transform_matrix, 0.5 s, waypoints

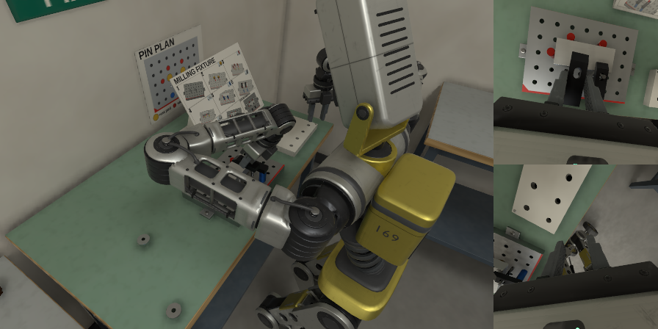R 313 -311 157, 0 0 -100, -60 -80 0, 36. L 352 23 149, 45 4 -89, 9 -100 0, 28. Base. Camera -67 538 740, 47 -57 -67, -76 -65 2
right matrix: 0.802 -0.597 -0.003 0.313 -0.597 -0.802 -0.002 -0.311 -0.001 0.003 -1.000 0.157; gripper: 0.036
left matrix: 0.888 0.089 0.451 0.352 0.081 -0.996 0.036 0.023 0.452 0.005 -0.892 0.149; gripper: 0.028
base: 0.000 0.000 0.000

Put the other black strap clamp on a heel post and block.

right matrix: 0.802 -0.597 -0.001 0.311 -0.597 -0.802 -0.001 -0.312 0.000 0.002 -1.000 0.157
left matrix: 0.888 0.096 0.450 0.352 0.085 -0.995 0.045 0.020 0.452 -0.002 -0.892 0.149; gripper: 0.000
base: 0.000 0.000 0.058
